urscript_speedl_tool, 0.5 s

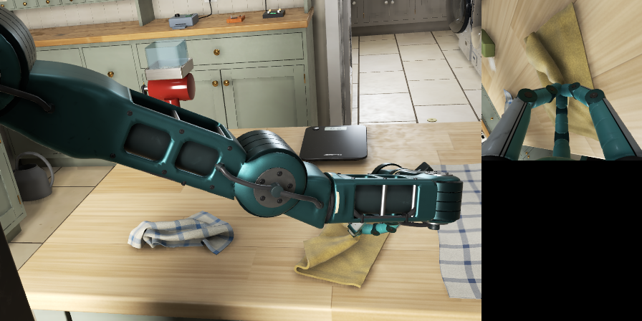R 165 539 836, -28 81 51, 6 54 -84, 0, tips 0 -7 153, 4 3 151, -9 5 153. Camera 1466, -5 41 91, 99 11 0

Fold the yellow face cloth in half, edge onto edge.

speedl(in_tool([-0.010, -0.018, -0.020, 0.00, 0.00, 0.00]), a=5)
rq_move(95)
set_thumb([0.000, -0.190, 0.047])
set_index([0.166, 0.096, 0.070])
set_middle([-0.176, 0.102, 0.071])
